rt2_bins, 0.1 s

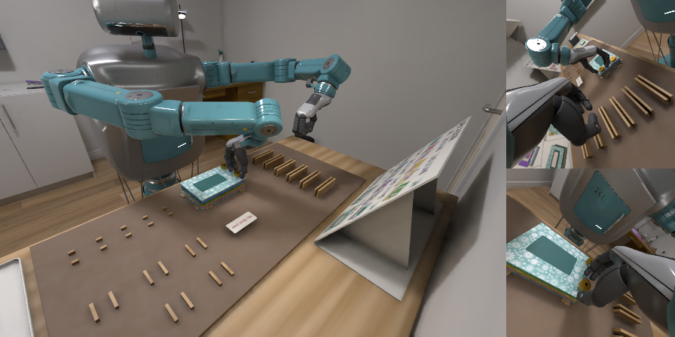R 491 46 865, -1 1 -100, -99 16 1, 34, tips 15 22 124, 24 71 125, 6 71 126. L 572 257 942, 0 0 -100, -1 100 0, 2, tips 18 -35 106, 18 -59 108, 6 -44 74. Base. Camera 932 -350 1230, -59 62 -52, 71 70 4

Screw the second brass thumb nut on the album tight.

0 128 128 128 128 128 128 166 128 128 128 128 128 128 128 128 128 128 128 128 128 128 128 250 128 128 128 128 128 128 128 128 128 128 128 128
